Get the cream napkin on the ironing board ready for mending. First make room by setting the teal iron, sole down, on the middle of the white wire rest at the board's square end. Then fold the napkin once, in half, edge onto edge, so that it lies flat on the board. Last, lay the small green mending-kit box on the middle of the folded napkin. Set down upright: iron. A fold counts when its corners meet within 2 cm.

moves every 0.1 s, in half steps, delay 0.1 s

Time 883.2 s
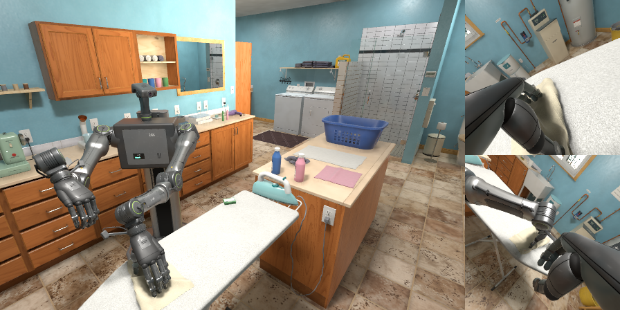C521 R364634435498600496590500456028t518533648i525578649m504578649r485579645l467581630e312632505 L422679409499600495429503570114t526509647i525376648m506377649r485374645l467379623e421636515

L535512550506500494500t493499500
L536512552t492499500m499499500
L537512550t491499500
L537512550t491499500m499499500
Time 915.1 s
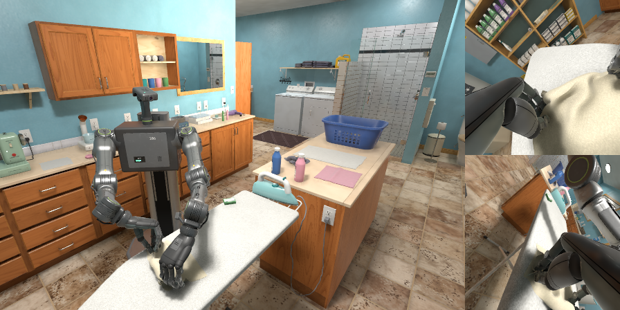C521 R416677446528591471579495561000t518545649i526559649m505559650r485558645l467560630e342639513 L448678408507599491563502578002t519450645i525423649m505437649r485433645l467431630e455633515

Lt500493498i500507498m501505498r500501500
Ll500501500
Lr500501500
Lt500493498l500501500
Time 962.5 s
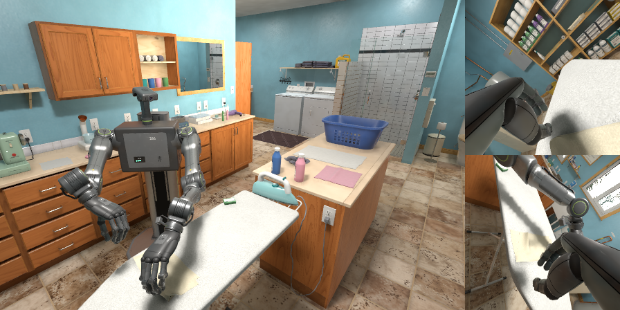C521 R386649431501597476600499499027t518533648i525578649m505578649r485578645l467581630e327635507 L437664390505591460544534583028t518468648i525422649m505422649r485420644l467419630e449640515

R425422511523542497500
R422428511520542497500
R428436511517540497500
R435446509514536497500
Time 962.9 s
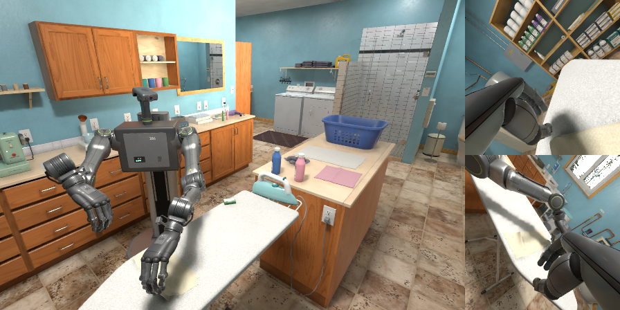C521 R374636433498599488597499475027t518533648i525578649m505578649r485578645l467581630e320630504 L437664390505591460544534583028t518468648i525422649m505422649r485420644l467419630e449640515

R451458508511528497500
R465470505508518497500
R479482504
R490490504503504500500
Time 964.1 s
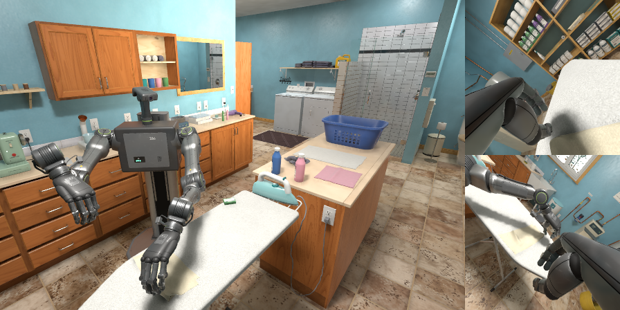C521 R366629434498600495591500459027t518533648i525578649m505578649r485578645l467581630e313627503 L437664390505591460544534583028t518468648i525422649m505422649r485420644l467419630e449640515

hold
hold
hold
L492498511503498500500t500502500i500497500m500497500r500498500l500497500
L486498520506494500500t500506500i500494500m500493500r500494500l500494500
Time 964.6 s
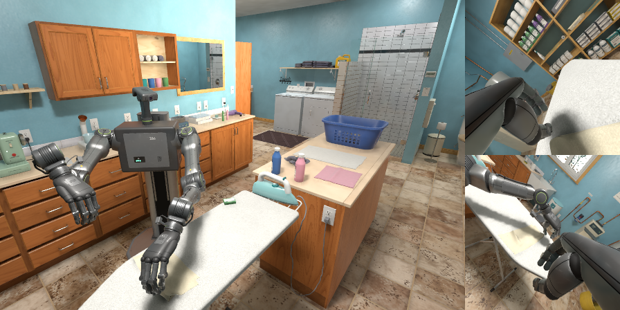C521 R366629433498600495591500459027t518533648i525578649m505578649r485578645l467581630e313627503 L437664390505591460544534583028t518468648i525422649m505422649r485420644l467419630e449640515

L478496534514490500500t500509500i500491500m500491500r500491500l500491500
L472496546521484498500t500511500i500490500m500490500r500490500l500490500
R497498503 L470494557527478498500
L470496565531470497500i500496500r500496500
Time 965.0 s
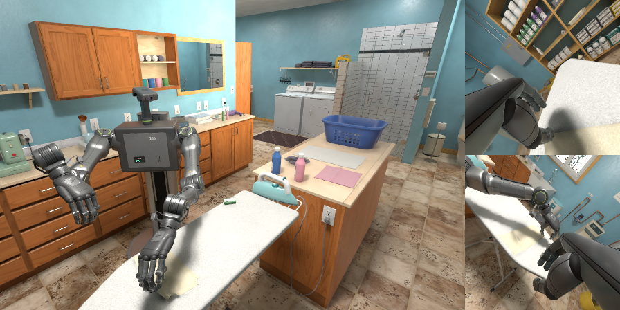C521 R366629433498600495591500459027t518533648i525578649m505578649r485578645l467581630e313627503 L434664395507594467539527588049t518478648i525411649m505411649r485410644l467408630e448643516

L477496570530464498500
L481496568527460498500
L490496568523458497500
L494496567518456498500
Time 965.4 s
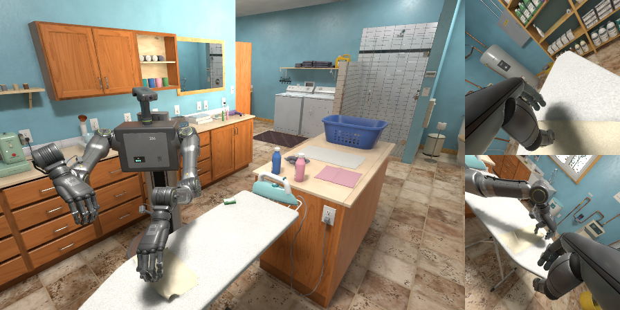C521 R366629433498600495591500459027t518533648i525578649m505578649r485578645l467581630e313627503 L430664407512598484521513597054t518480648i525409649m505409649r485408644l468406630e443647517

L498498565516454498500
L501498562514454500500
L501498559511452500500
L504498559507452501500
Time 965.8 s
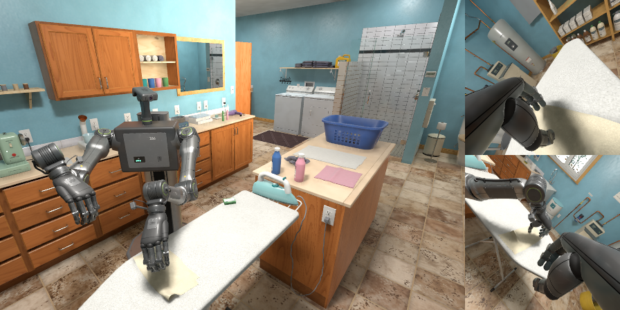C521 R366629433498600495591500459027t518533648i525578649m505578649r485578645l467581630e313627503 L430664417514599496496505600054t518480648i525409649m505409649r485408644l468406630e439652518

L504500559504452501500
L504502559503452503500
L504504559503452503500
L504506559501452504500
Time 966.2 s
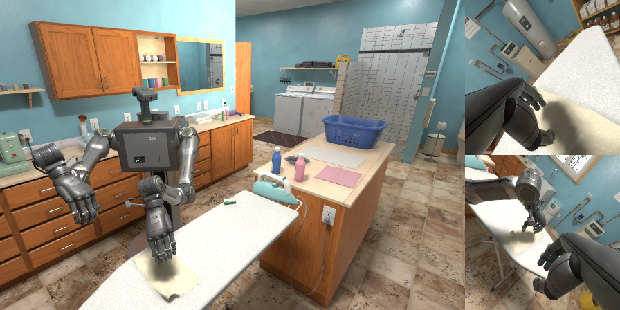C521 R366629433498600495591500459027t518533648i525578649m505578649r485578645l467581630e313627503 L431665428512599502466503594054t518480648i525409649m505409649r485408644l468406630e434659521

L505508558500452503500
L504510557499454504500
L503518551497458503500
L503522545497464503500
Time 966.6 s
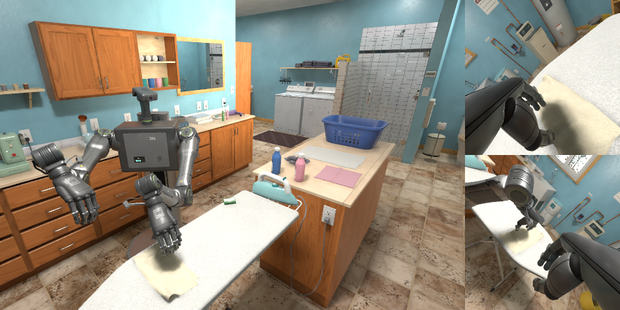C521 R366629433498600495591500459027t518533648i525578649m505578649r485578645l467581630e313627503 L431666436509600503445502583054t518480648i525409649m505409649r485408644l468406630e431662523

L502534535499472501500
L502542524499480501500
L500544514
L500542508
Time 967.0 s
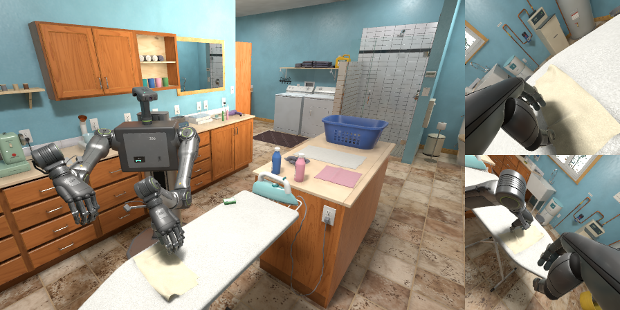C521 R366629433498600495591500459027t518533648i525578649m505578649r485578645l467581630e313627503 L431672441507600503432503573054t518480648i525409649m505409649r485408644l468406630e428668526

L500530503
L500520503
L500510503
hold
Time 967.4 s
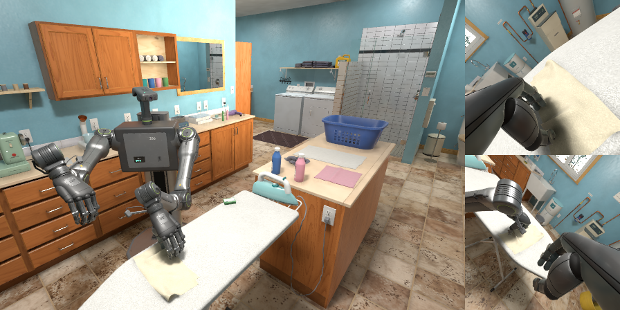C521 R366629433498600495591500459027t518533648i525578649m505578649r485578645l467581630e313627503 L432677442507600503431503573054t518480648i525409649m505409649r485408644l468406630e427672529

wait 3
L500498500
L501498499
hold
hold
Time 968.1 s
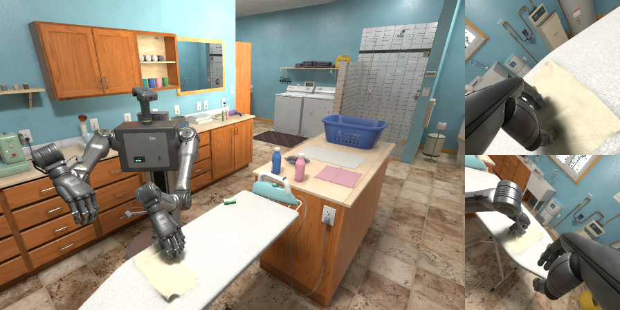C521 R366629433498600495591500459027t518533648i525578649m505578649r485578645l467581630e313627503 L432678441507600503431503573054t518480648i525409649m505409649r485408644l468406630e427672529

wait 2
L500500503
L500504503
L500508503
L501510501t500499500
L501510501
hold
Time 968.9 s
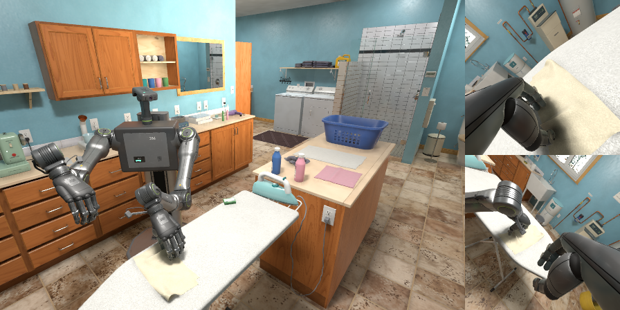C521 R366629434498600495591499459027t518533648i525578649m505578649r485578645l467581630e313627503 L432678441507600503431503573054t518480648i525409649m505409649r485408644l468406630e427672529

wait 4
L501508501t501499501
hold
hold
L501508504500500500500
L501508504501500501500
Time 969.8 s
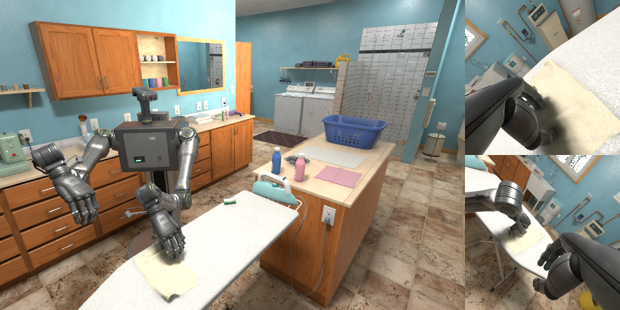C521 R366629434499600495591499459027t518533648i525578649m505578649r485578645l467581630e313627503 L432678441507600503431502573054t517481648i525409649m505409649r485408644l468406630e428671529

Lt502498500
L503510503501500501500
hold
hold
L500508503
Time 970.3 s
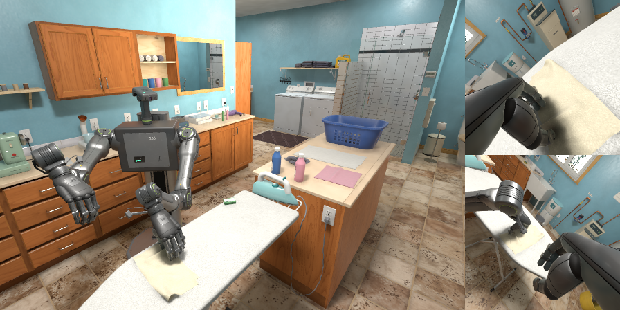C521 R366629434499600495591499459027t518533648i525578649m505578649r485578645l467581630e313627503 L432678441506600504432501573054t518480649i525408649m505409649r485408644l468406630e428671528

hold
Lt501499499
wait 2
Lt501499500i501500500
hold
L500508503501500499500
L500510503
L500510503500500497500
Li500499500
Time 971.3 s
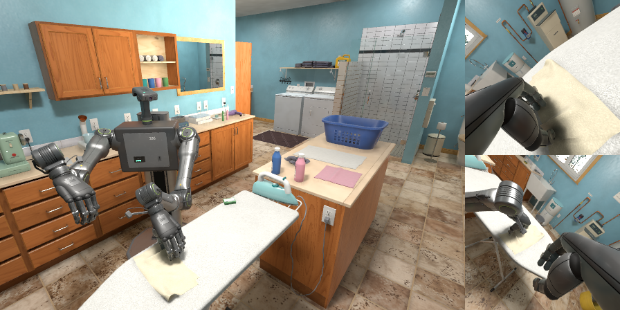C521 R366629434498600495591499459027t518533648i525578649m505578649r485578645l467581630e313627503 L432678441506600504431502573053t518480648i525409649m505409649r485408644l468406630e428671529

hold
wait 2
L501508501500500500500t501500501
hold
L503508503501500501500
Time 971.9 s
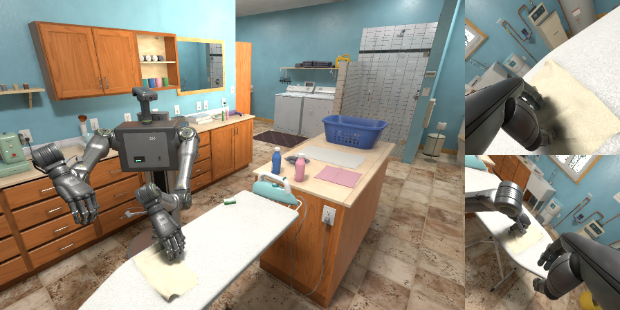C521 R366629434499600495591499459027t518533648i525578649m505578649r485578645l467581630e313627503 L432678441507600504431502573053t518480648i525408649m505409649r485408644l468406630e428671529

L501510504
hold
Lt501500500
Lt501501500
hold
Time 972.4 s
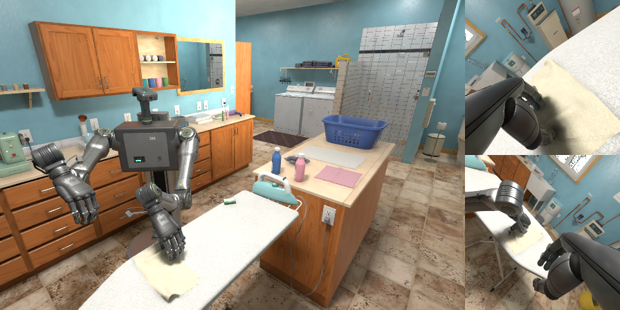C521 R366629434498600495591499459027t518533648i525578649m505578649r485578645l467581630e313627503 L432678441506600504431501573054t518480648i525408649m505409649r485408644l468406630e428671528

hold
Lt501504500i500498501m500497500r500498500l500497500
L497510506t501508500i500493501m500494500r500494500l500493500
L497510509t501513499i499488500m500491499r500491500
L496510510t500517499i499483499m500490499r500489500l500492500
L496510510t500520499i500479499m500489500r500489500l500493499
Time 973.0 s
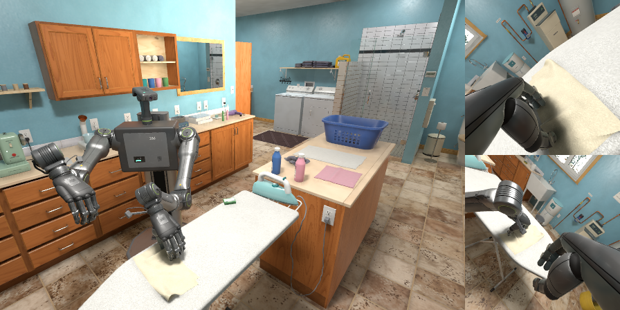C521 R366629434499600495591499459027t518533648i525578649m505578649r485578645l467581630e313627503 L431678442506600504431502573072t518489647i524399649m505399649r485398644l467397630e428672529

L494510509t500522498i500479498m500489500r500489500l500492498
L493508510t501519498i501485498l500493497
L492508511t501514498i500498500m500494500
L492508511t501508499i500507501m500494500
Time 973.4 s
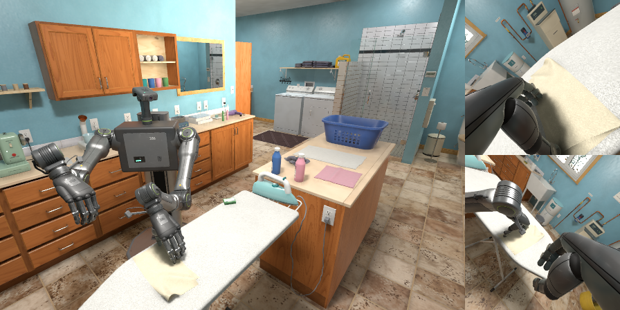C521 R366629433498600495591500459027t518533648i525578649m505578649r485578645l467581630e314627503 L431679442506600504431501573105t518508646i525379647m504391648r485388645l468390629e427672529

L493508510t500501501i500506502m500499501
L493508510t500489503i500505502m501503501r500504500l499499500
L493508510t500482503i500506502m501506501r500506500l499501500
L493510513t500478502i500509501m500507500
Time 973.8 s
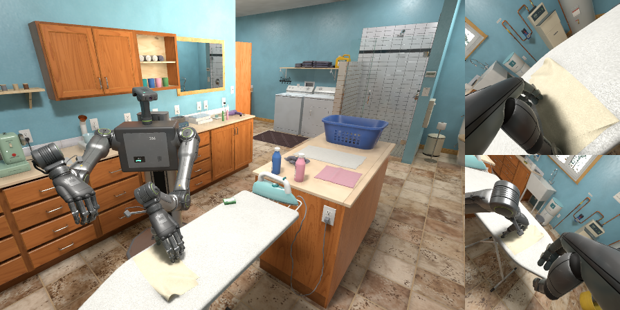C521 R366629434498600495591499459027t518533648i525578649m505578649r485578645l467581630e313627503 L430679443506600503431502573105t518509647i525384649m505389649r485390644l468391629e426673530

L494512511t500478502i500510501m500506500
L496512510t501484502m500504500
Lt501490501i500505500m500503500r500503500l500502501
L501512504t501496500i500503500m500501500
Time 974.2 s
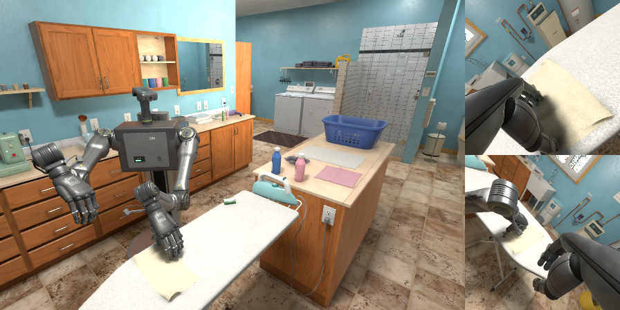C521 R366629434499600495591499459027t518533648i525578649m505578649r485578645l467581630e313627503 L428678445506600504431501573085t517495649i524390650m505395649r485394644l467392629e425674530

Lt501499500i500501500
Lt501500500r500501500l500502500
Lr500501500
Lt501501500i501500500l500501500
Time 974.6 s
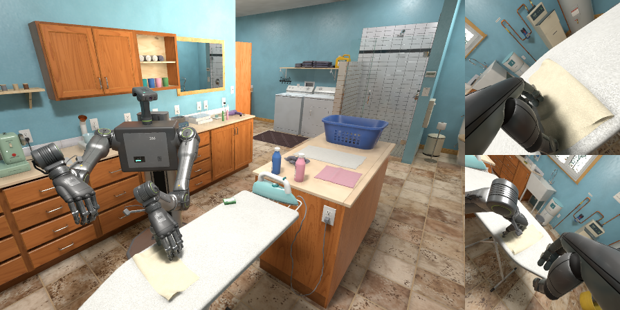C521 R366629434499600495591499459027t518533648i525578649m505578649r485578645l467581630e314627503 L428678445506600504431501573085t517496649i524391650m505396649r485396644l468395630e425674530

Lm500499500
L501498501500500500500
L500500503t500496500i500502500m500501500
L500502503t500491500i500505500m500502500
L500496506501500499500t501488500i500506500m500503500
L500484506t501491500m500503500r500502500l500502500
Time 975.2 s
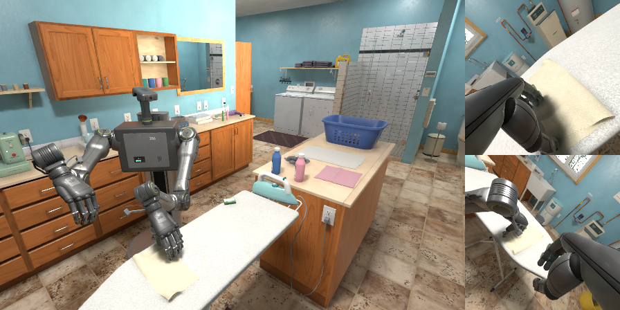C521 R366630433498600495591500459027t518533648i525578649m505578649r485578645l467581630e313627503 L428678445506600504431501573082t517494649i525392650m505397649r485397644l468395630e425674530

L500468503t500495500i500504500m500504500r500505500l500504500
L499450501t500506499i500501499m500498500r500499500l500503500
L499442501t500510499i500496499m500494500r500494500l500496500
L500444503i500495500m500493500r500492500l500494500
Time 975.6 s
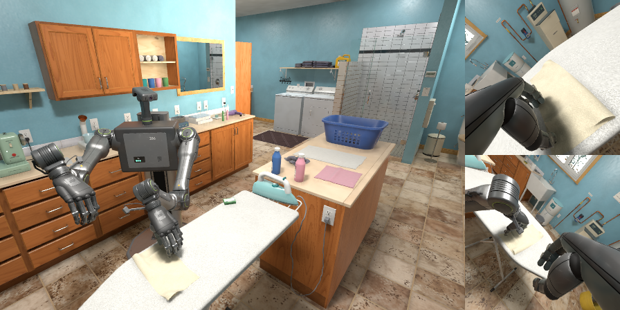C521 R366629433498600495591500459027t518533648i525578649m505578649r485578645l467581630e313627503 L428675445506600505431501573070t518487649i525398649m505400649r485400644l468399630e425672529

L500464503t500505500
Ll500497499
hold
hold
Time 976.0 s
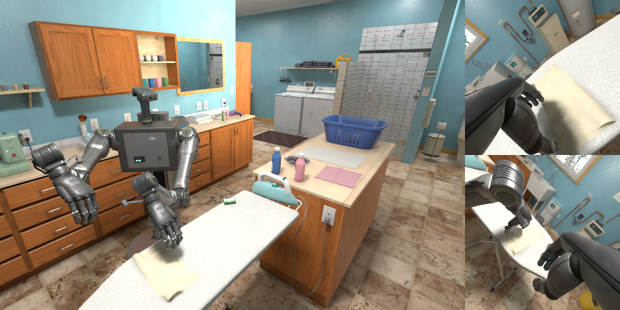C521 R366629433498600495591499459027t518533648i525578649m505578649r485578645l467581630e313627503 L428668445506600504431501573085t518496648i525393649m505393649r485392645l468392629e426667526

L500492503
L500488503
L499480501
L499478501499500501500
L500478500
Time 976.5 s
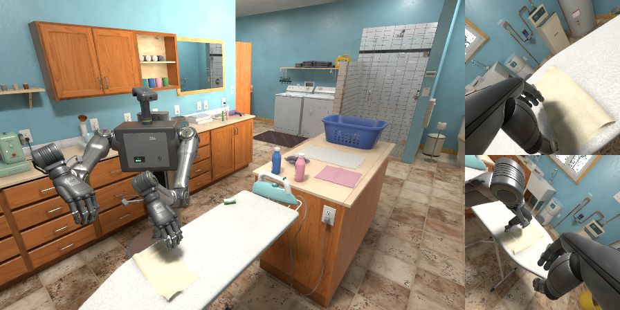C521 R366629433498600495591500459027t518533648i525578649m505578649r485578645l467581630e313627503 L428666445506600505431501573085t518496648i525393649m505393649r485392645l468392629e426667526

L500482500497500500500
L500488500
hold
hold
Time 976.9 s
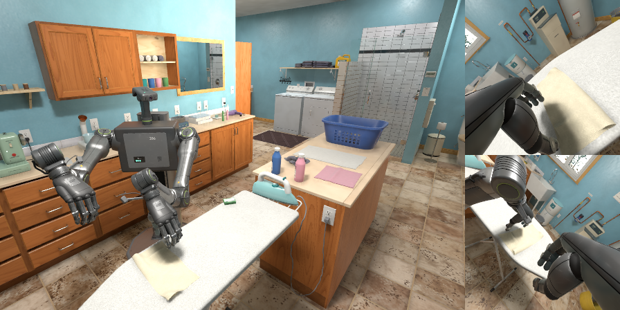C521 R366629433498600495591500459027t518533648i525578649m505578649r485578645l467581630e313627503 L428664445506600504431502573085t518496648i525393649m505393649r485392645l468392629e426665525

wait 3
L503502500t500502500i500498500m500497500r500498500l499496499
L504510496501500501500
L508522489t500502500
L513534481503500500500
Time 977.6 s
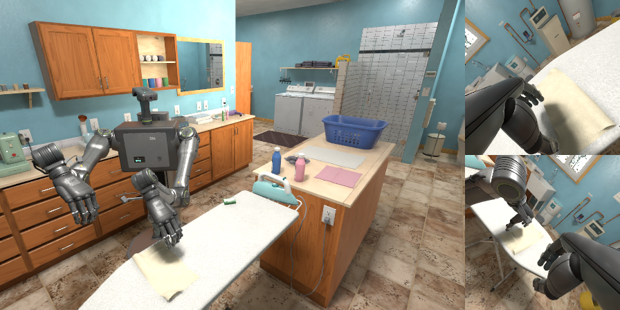C521 R366629433498600495591499459027t518533648i525578649m505578649r485578645l467581630e313627503 L428664444506600504431502573088t518497648i525391649m505391649r485391645l467389628e427665525

L514544480
L513550481
L510548487500502500500
L506540494
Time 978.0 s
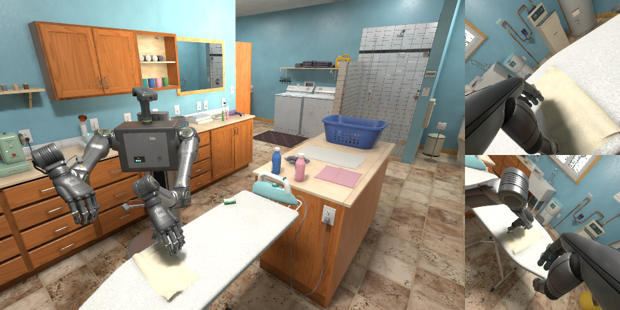C521 R366629433498600495591500459027t518533648i525578649m505578649r485578645l467581630e313627503 L431671441506600505431500573090t518498648i525391649m505390649r485390645l467388628e428666525

L503528500
L499518501
L499508501
L499502501
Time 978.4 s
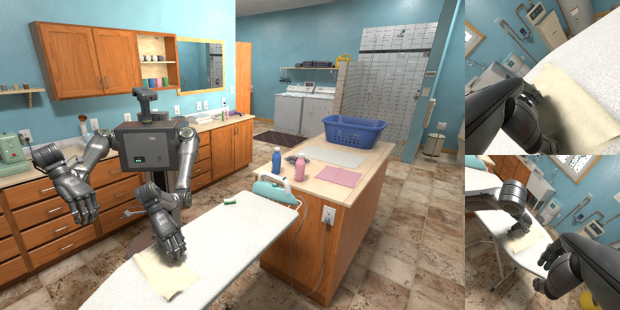C521 R366629433498600495591500459027t518533648i525578649m505578649r485578645l467581630e313627503 L431677440506600505432500573090t518498648i525391649m505390649r485390645l467388628e428669527

hold
hold
L500500503
L500504503
L500506503
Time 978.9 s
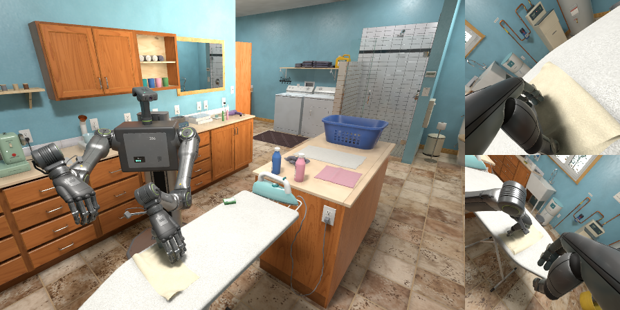C521 R366629433498600495591500459027t518533648i525578649m505578649r485578645l467581630e313627503 L431677440506600505432500573090t518498648i525391649m505390649r485390645l467388628e428669527

L500508503
L500510503
L501512504
hold
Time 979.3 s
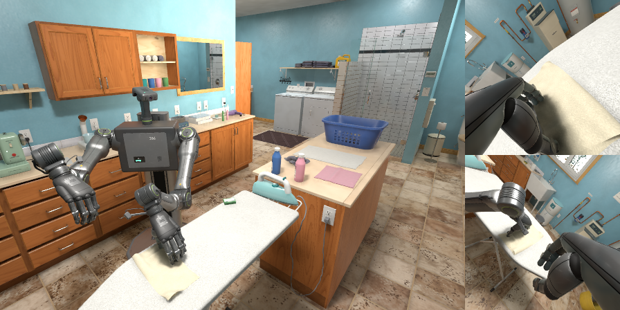C521 R366629434498600495591499459027t518533648i525578649m505578649r485578645l467581630e313627503 L431678440506600505432501573090t518498648i525391649m505390649r485390645l467388628e428670528

hold
L501510501
hold
hold
L501508504i501499500
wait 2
Lt500502500i501498500m500499500r500498500l500499500
L500510506t500506500i501493500m500494500r500495500l500496498
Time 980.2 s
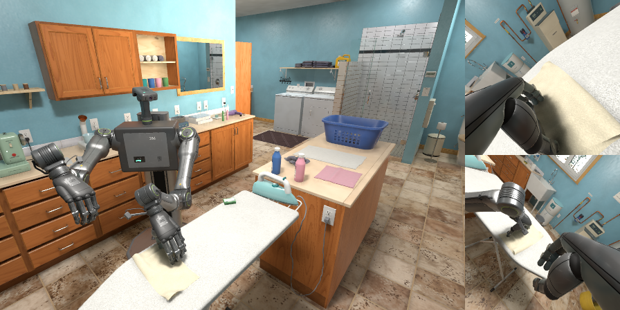C521 R366629433498600495591499459027t518533648i525578649m505578649r485578645l467581630e313627503 L431678440506600504432501573090t518498648i525391649m505390649r485390645l467388628e428670528

L499508507503502500500t500511500i501489500m500490501r500492500l500494497
L499508510503504500500t501514499i501489499m500491500r500492500l500493497
L497510511500506500500t501514498i500491499m500493500
L497508511500506500500t501509498i500494499m500494500
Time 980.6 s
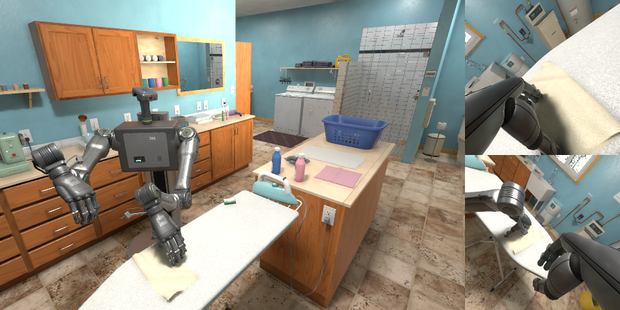C521 R366629433498600495591499459027t518533648i525578649m505578649r485578645l467581630e313627503 L431678440506600505433500574110t518509648i526380649m505383649r485381645l467383625e428670528

L497508511500506500500m500495500
L499508510501506501500t500501500i499502501m500499500
L499508510t500492502i499506502m500503500r500504500l500502501
L500508508501504501500t499485504i499509503m500506501r500505500l500504502
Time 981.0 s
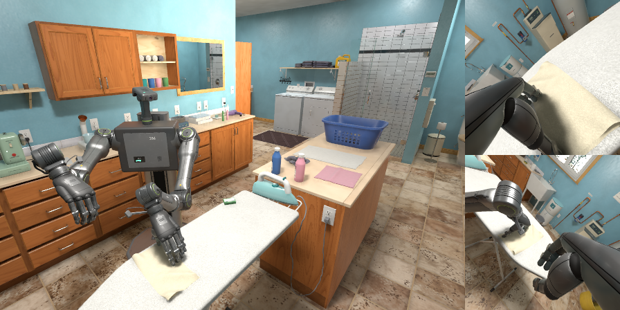C521 R366629434499600495591499459027t518533648i525578649m505578649r485578645l467581630e313627503 L431678441506600504435501576114t519512647i525376648m504379649r485380645l467380624e428672529

Lt499481504i500510503m501507501
Lt498484503
Lt499488502i500506501
Lt499493502i500503501m500501500
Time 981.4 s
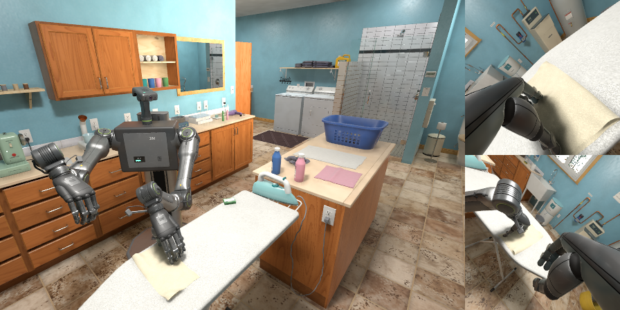C521 R366629434499600495591499459027t518533648i525578649m505578649r485578645l467581630e313627503 L430678442506600504436500577101t518503649i525382650m505385650r485385645l467384626e428672529

Lt500495501
Lt500495501
Lt500496501i500501500m500499500
L501500501t500497501
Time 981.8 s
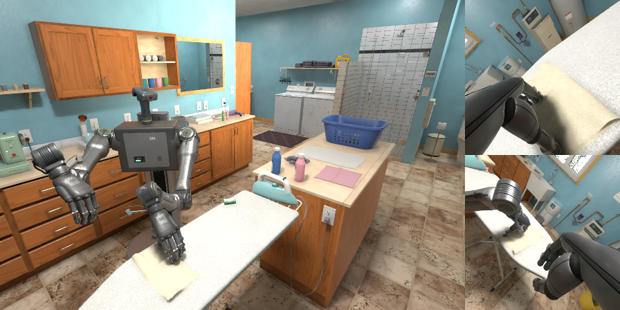C521 R366629434499600495591499459027t518533648i525578649m505578649r485578645l467581630e313627503 L430678442506600504437501577102t518504649i525383651m505385650r485385645l467384626e428672529

L503502503t500501500i500498500m500496500r500497500l500498499
L504498504t500505499i500496499m500494500r500493500l500495498
L503488506t500507498m500493500r500493500l500495497
L501472504t500507498i500496499m500495499
